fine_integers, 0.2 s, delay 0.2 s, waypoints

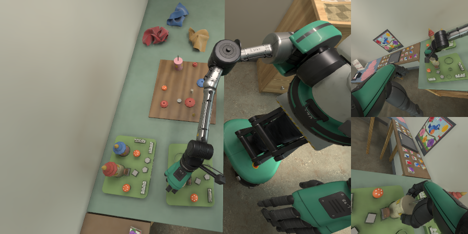R 656 17 114, 0 -1 -100, 93 38 0, 45, tips 15 16 124, 24 76 126, 6 76 125, -10 42 56, -22 42 51. L 439 153 361, 0 0 -100, -100 0 0, 96, tips 15 12 123, 21 -106 124, 4 -106 125, -13 -107 122, -28 -104 102. Base. Camera 655 30 797, -12 -37 -92, -92 39 -3
65602,1714,11438,17463,26016,-140,4489,1531,1587,12438,2399,7582,12570,602,7568,12525,-1040,4249,5604,-2206,4206,5066,43872,15268,36085,22208,-22207,-18,9600,1508,1199,12309,2109,-10567,12423,400,-10621,12529,-1253,-10689,12155,-2814,-10438,10221,0,0,0

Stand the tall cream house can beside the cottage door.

65627,1711,11296,17424,26188,-73,4863,1534,1449,12439,2394,7829,12588,598,7788,12533,-1061,4271,5590,-2152,4163,5093,43880,15282,36155,22215,-22209,-6,9600,1508,1199,12309,2109,-10567,12423,400,-10621,12529,-1253,-10689,12155,-2814,-10438,10221,-8,25,8
